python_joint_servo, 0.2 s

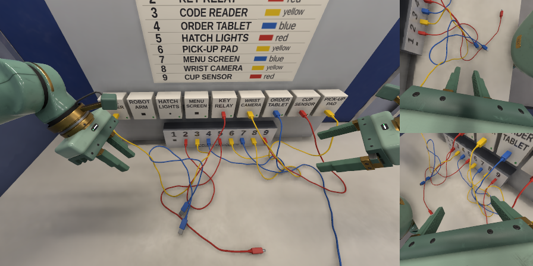R joints -42 79 64 130 132 -79 -5, 392 -323 212, 35 54 -77, 83 -55 0, 108. L joints 91 60 -69 126 135 -97 1, 397 165 196, -4 -42 -90, -100 9 0, 29. Torso joints 278. Base. Head -3 44. Camera 173 -4 497, 72 -4 -70, -5 -100 0
right.servo_j([-0.739, 1.375, 1.122, 2.270, 2.310, -1.386, -0.079])
right.gripper.move(0.108)
left.servo_j([1.582, 1.039, -1.207, 2.195, 2.362, -1.695, 0.010])
left.gripper.move(0.029)
torso.move(0.278)
base.move(0.000, 0.000, 0.000)
head.move(-0.053, 0.769)

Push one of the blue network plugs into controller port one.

right.servo_j([-0.739, 1.375, 1.121, 2.269, 2.310, -1.385, -0.081])
left.servo_j([1.579, 1.007, -1.210, 2.191, 2.388, -1.721, -0.041])
